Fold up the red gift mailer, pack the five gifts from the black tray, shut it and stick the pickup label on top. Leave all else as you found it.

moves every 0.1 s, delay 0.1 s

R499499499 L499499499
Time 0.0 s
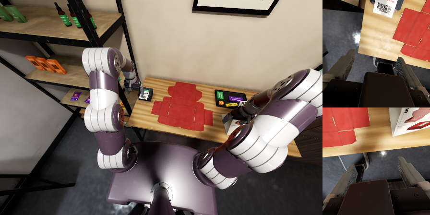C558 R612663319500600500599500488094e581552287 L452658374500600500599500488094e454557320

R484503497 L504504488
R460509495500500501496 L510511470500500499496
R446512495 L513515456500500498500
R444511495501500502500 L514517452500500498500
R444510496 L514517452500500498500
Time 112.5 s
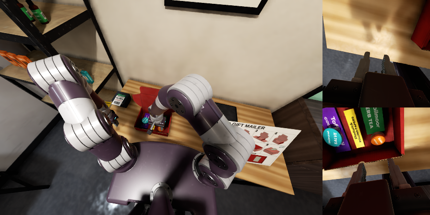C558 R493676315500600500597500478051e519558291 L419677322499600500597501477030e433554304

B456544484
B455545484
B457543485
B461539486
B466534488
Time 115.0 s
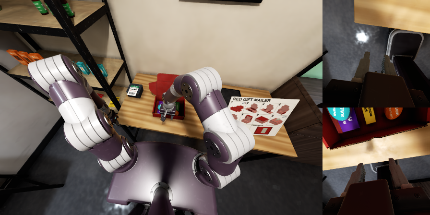C558 R512677337499600499599501483055e527561301 L419678322500600500597501477030e432554303

R535506534501497499500
R533512532
R531518527501499500500
R520513515
R508504504
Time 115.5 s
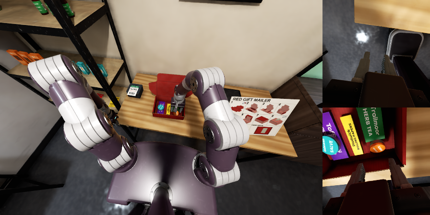C558 R528684354499600499599501487055e537569313 L419678322500600500597501477030e432554303

R502500499501500499500
hold
hold
R500515504500499500500
R501531507
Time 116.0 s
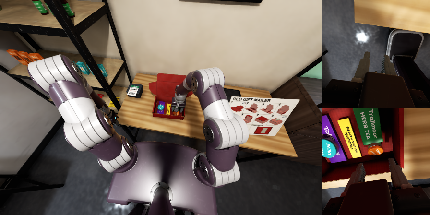C558 R529685355500600500599500487055e538570315 L419678322500600500597501477030e432554303

R502536506501499500500
R502533504
R501523501
R501513499
R501506498
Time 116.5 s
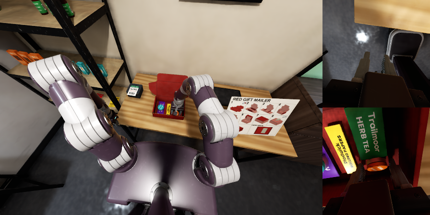C558 R529701357500600500599500488055e537583321 L419678322499600500597501477030e432554303

hold
hold
R500499499500500500486
hold
hold
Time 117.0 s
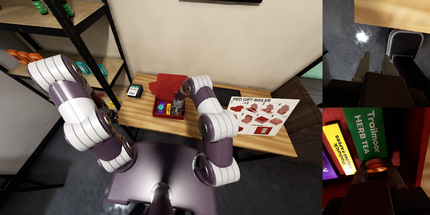C558 R529702357500600500599500488044e537585322 L419678322500600500597501477030e432554303

hold
R501499499
R501499497
R501500494
R500501493
R500502493
R501505495
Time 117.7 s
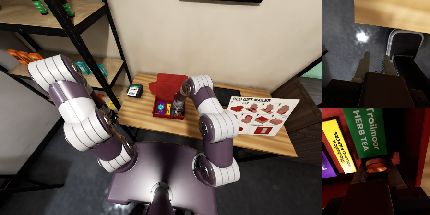C558 R529702355500600500599500489044e536584322 L419678322500600500597501477030e432554303

R501508497499500500514
R501508497499500500508
hold
hold
hold
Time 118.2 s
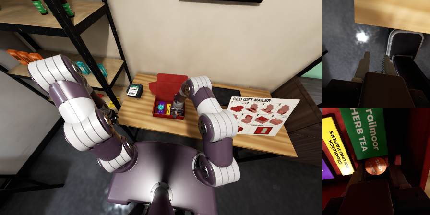C558 R529705354500600500599500489053e536586322 L419678322499600500597501477030e432554303

hold
hold
hold
R500479500 L521499510500499500500
R500457500 L540498521500497500500
R500449500 L547498526500497500500
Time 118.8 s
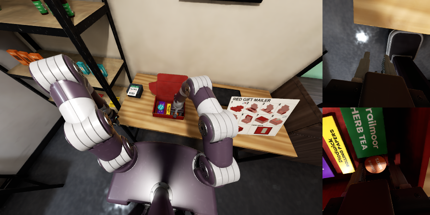C558 R529698355500600500599500489053e537579319 L425678325499600500597501478030e438554306

R503452498500500500494 L546498527500497499500
R515462493 L546498527501497499500
R530473486499500500490 L546499527501497499500
R539483481 L546499527500497499500
R544490478500500500492 L547499528500496499500
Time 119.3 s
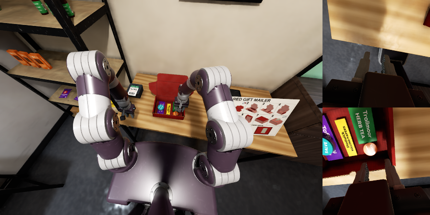C558 R537679351500600500599500489038e544564310 L449677341499600500599501483030e454556314

R546494477 L547499529501497499500
R543495479501500499500 L544498527503497498500
R529493495512500498500 L529494524513498496500
R513490511523500497500 L512490521524499496500
R504486517527500497500 L503487518528500495500
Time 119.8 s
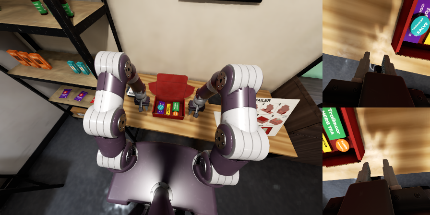C558 R556676343500600508599501489030e553559303 L468676354500600507599501488030e463558316

R502485519526500497500e500493490 L502486517527501495500e496495483
R503486521527500497500e500496496 L502486519527500496500e498500486
R504486523530500497500 L503485522530499496500
R504484521531500498500 L503483521531500496500
R503482517529500498500 L502482518529500496500
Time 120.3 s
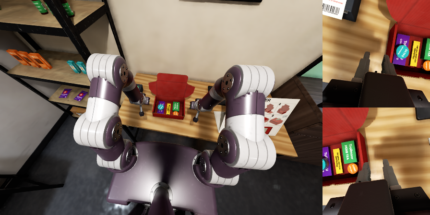C558 R558668355504583555599502489030e554556298 L470669365507583555599499488030e462556309

R502477518523500506500 L501479519521500490500
R503469526512499522500 L501470526506501476500
R506466531503494530500 L501465531496507469500
R507472528499481521500 L501472529494519479500
R506480525500470509500 L502480526497530491500
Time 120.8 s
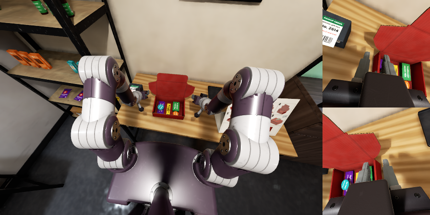C557 R560653370480560577594533498030e565556299 L471654381535561571593469481030e451556312

R504489521502463499500 L502487522501537500500
R503494517503459492500 L501493516504541506500
R502497513504458488500 L500497512506542510500
R502499510505459486500 L499499511508541512500
R503501508506459485500 L499501510509541513500
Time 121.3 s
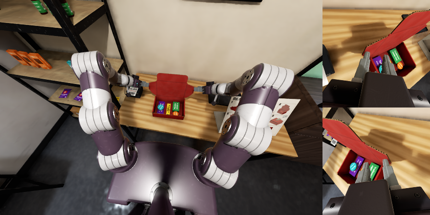C558 R561649380439563549575524562030e576564309 L472649390569564534559477423030e442564324

R504502508506459484500 L499502509509541513500
R504502510506460484500 L498503510509541513500
R505502510506461485500 L497503511509540513500
R504501506504474490500 L498502507506526509500
R502500501502490496500 L500500502503510503500
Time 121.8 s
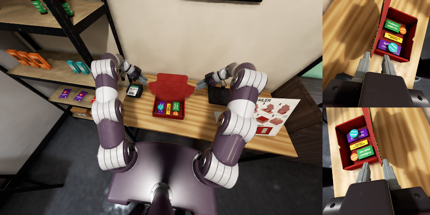C558 R563650385437577511520503598030e577577320 L471650396564577496497497400030e444579335

hold
hold
R499499499
hold
R499500501
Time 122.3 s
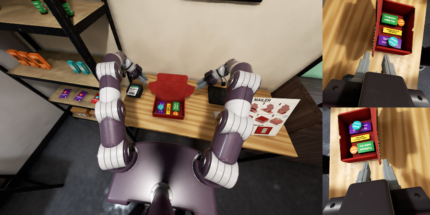C558 R564650385439579507512501599030e576580321 L471651397561579492488499401030e445581337

R499500500 L500499499
R499499499 L500499499
R499499499
hold
hold
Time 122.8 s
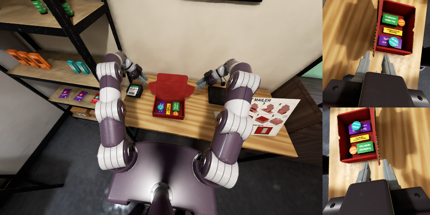C558 R564651386439579507512501599030e576580321 L471651397561579492488499401030e445581337

Re500501502 Le500501502
R500500498e501500503 L500500498e500499503
Re501498504 Le500497503
R500499499e501497504 L500499499e500496504
Re501496504 Le500496504
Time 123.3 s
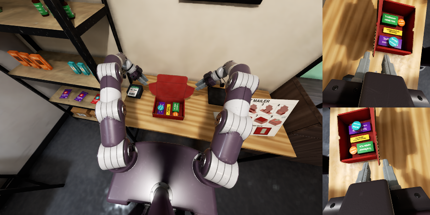C558 R564655386439579506512501599030e577582322 L471655397561579492488499401030e445583338

hold
hold
hold
hold
hold
R494506502495502500500 L506506502496499501500
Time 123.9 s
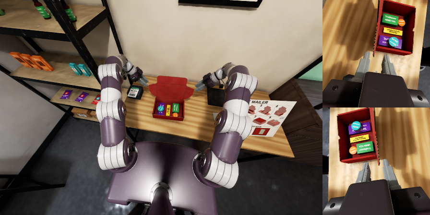C558 R564656386439579507512501599030e577583322 L471657397561579492488499401030e445584338

R489514505492503501500 L512514504492498501500
R484521507494502501500 L517521502494498501500
R481524505498501500494 L519523497498499500494
R485518500 L515516494500500500500
R492509497 L508508495
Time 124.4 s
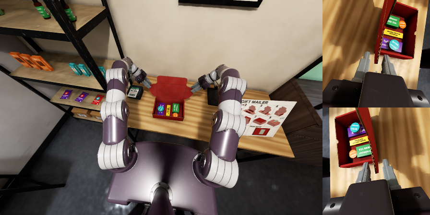C558 R556666388439579502515509598024e573592326 L479666397561578487490490401024e449593341

R496502497
R499500499
hold
R500499499500500500476 L500500499500500500476
hold
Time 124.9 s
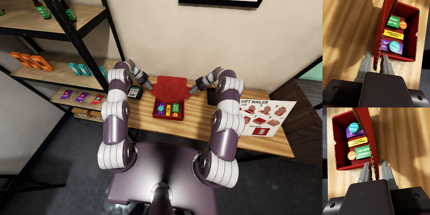C558 R555668388439579502515509599010e573592327 L480667397560579487490491401024e450593342

hold
hold
hold
hold
hold
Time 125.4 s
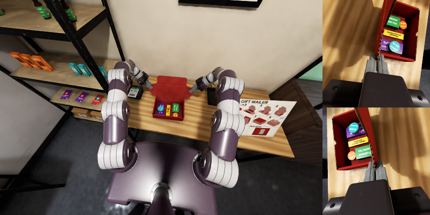C558 R555668388439579502515509599006e573592327 L480668397560579487490491401006e450593342

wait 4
L500498498
R501498497 L500498497
L500498497
hold
L499498498
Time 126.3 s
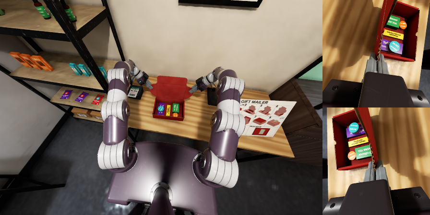C558 R555668388439579502515509599006e573591327 L480667397560579487490491401006e450592342

hold
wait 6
Re501499503 Le500504501
hold
R500498497500503500500e501503502 L500498498500497500500e499493501
R499498494500513499500e499478493 L500499495501487501500e499494500
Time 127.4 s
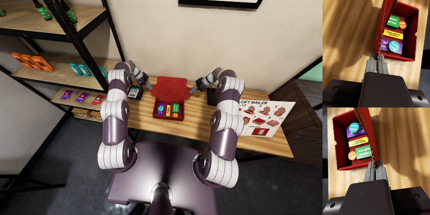C558 R555669388439579502515509599006e573592327 L480669397560579487490491401006e450594341

R498497490500524498500e499478494 L501498491501476502500e500460485
R496497486500531498500e494456482 L502497486501468503500e501466489
R494495486500534497500e495468488 L503496483500464503500e506449477
R493497485499536497500e484458482 L504497484500465503500e506471490
R491497489499534496500 L505499486500464503500e514466478
